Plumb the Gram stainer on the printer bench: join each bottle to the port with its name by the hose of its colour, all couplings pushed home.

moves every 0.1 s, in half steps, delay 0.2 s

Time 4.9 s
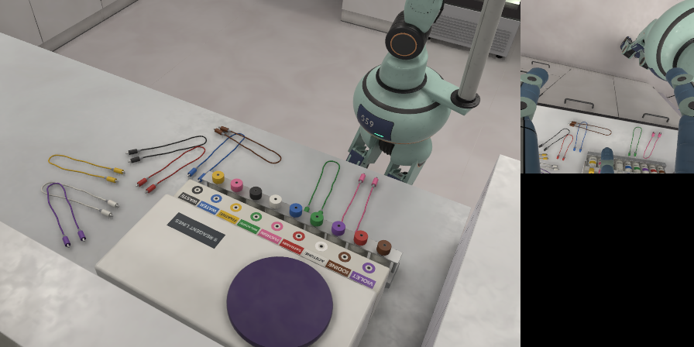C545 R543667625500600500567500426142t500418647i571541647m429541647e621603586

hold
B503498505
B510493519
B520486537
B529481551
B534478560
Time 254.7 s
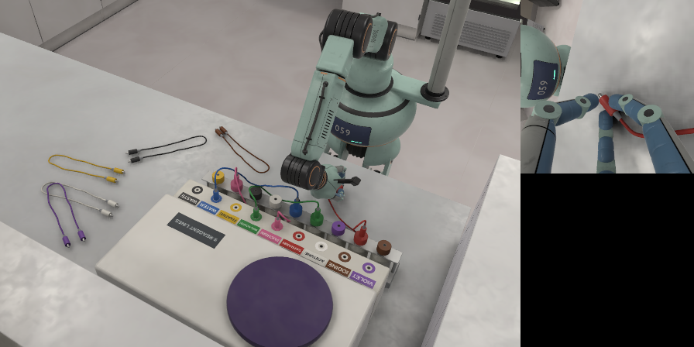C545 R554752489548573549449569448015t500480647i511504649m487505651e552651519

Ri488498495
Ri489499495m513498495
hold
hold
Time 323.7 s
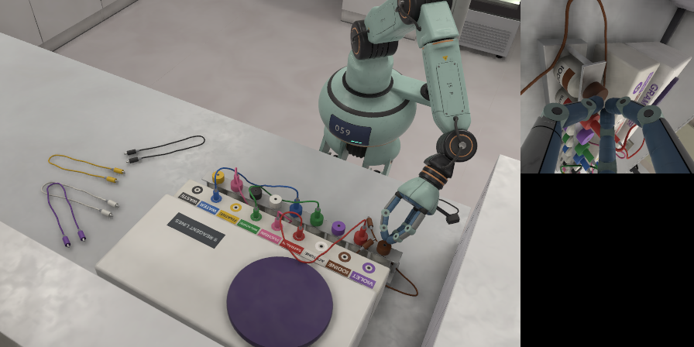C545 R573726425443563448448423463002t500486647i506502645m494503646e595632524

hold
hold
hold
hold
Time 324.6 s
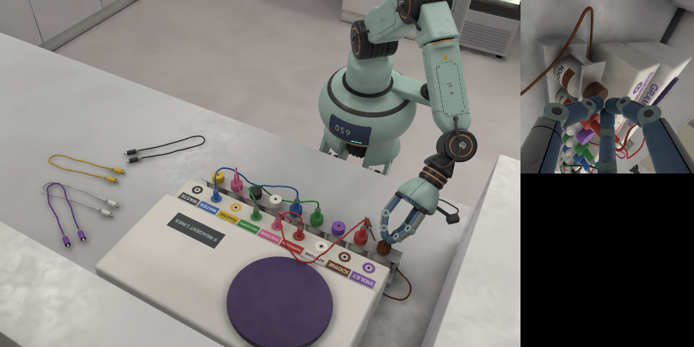C545 R573726425443563448448423463002t500486647i506502645m494503646e595632524

R511484508520494511500
R514480514526492511500t500498500m494503501
R516478515530492509500
R513478515531492508500
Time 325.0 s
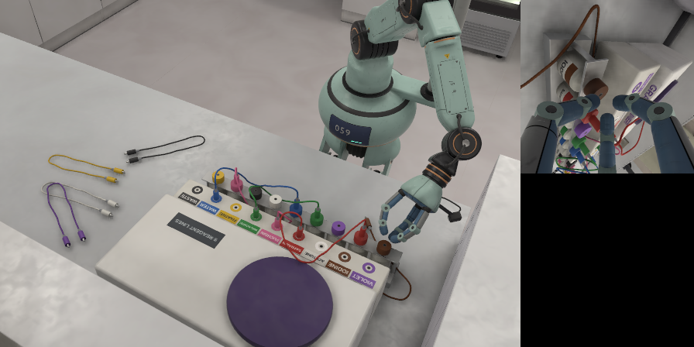C545 R575724426441565452453424454020t500481647i515509646m485508646e596632525

R513476515531490505500
R513474518531488502500
R512472520531488500500
R509474520531488497500
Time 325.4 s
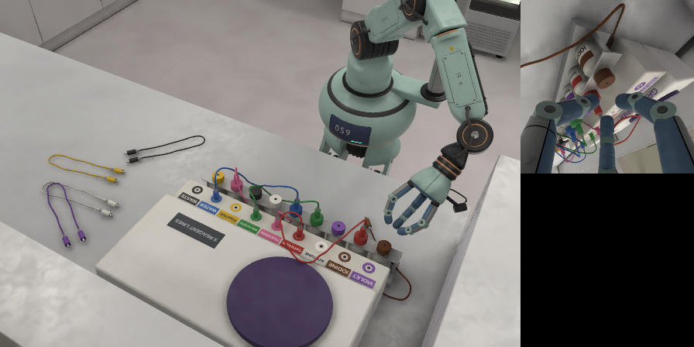C545 R578719430440571464462434435023t500480647i517510647m483510647e597631526

R507476521530488495500
R505476521528486494500
R500480523530486492500
R498486523530486490500
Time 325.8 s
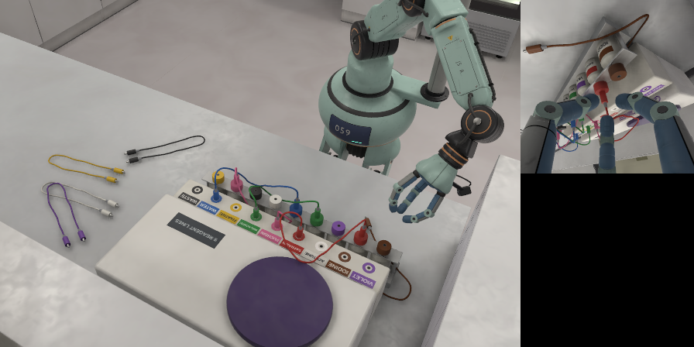C545 R580714435444579475468452418023t500480647i517510647m483510647e597629528

R496494521528486488500
R496500524527488490500
R492506526527488490500
R488512527528488488500
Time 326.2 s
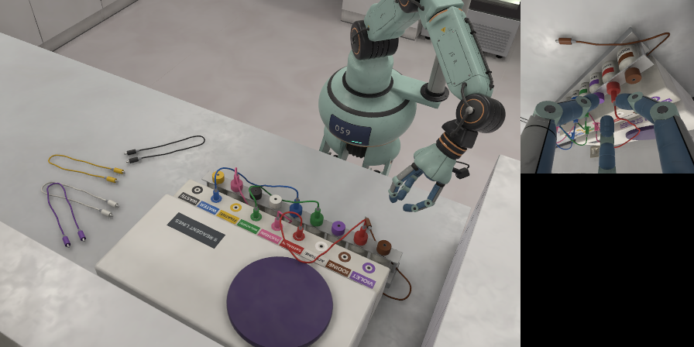C545 R580711441452587487476473407023t500480647i517510647m483510647e594628529

R485518530528488485500
R482524533528488485500
R481530534527488484500
R482532530525490483500
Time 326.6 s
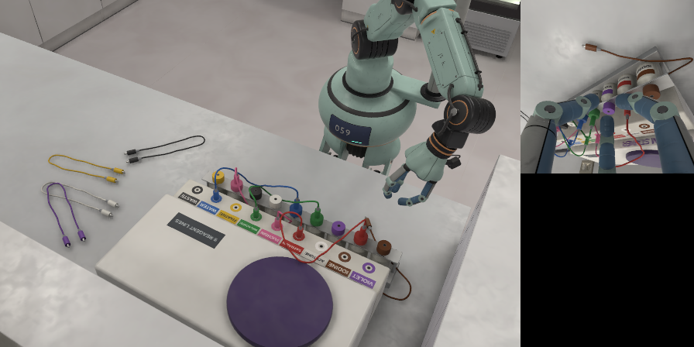C545 R578713447461592502483495402023t500480647i517510647m483510647e591628528

R483536529527490481500
R485540524527490481500
R486544520525490480500
R486550517524490478500
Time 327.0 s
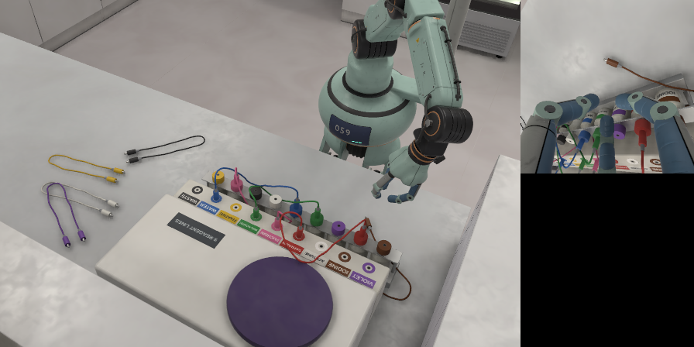C545 R575721455472594517493516402023t500480647i517510647m483510647e587631525

R489560514521492478500
R492568511519492477500
R493570507518492481500
R494570503514494486500
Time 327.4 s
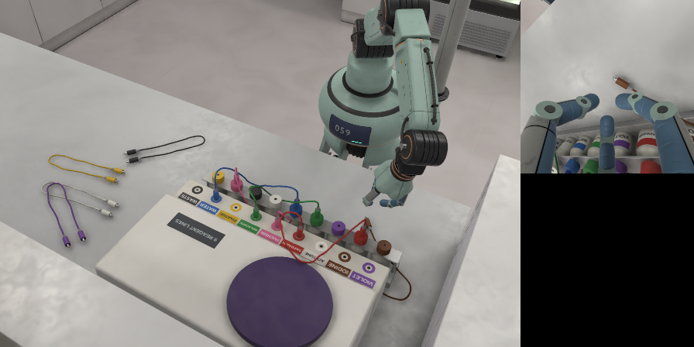C545 R572732459485593533504534406023t500480647i517510647m483510647e583639518

R497556503510498493500
R499534504506500497500
R500516503
hold
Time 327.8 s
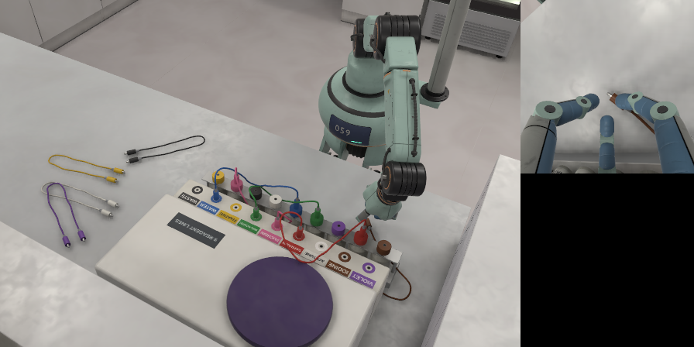C545 R571746460494590543512543411023t500480647i517510647m483510647e579651511

hold
hold
R500502500
R500506500500502500500
R500510497
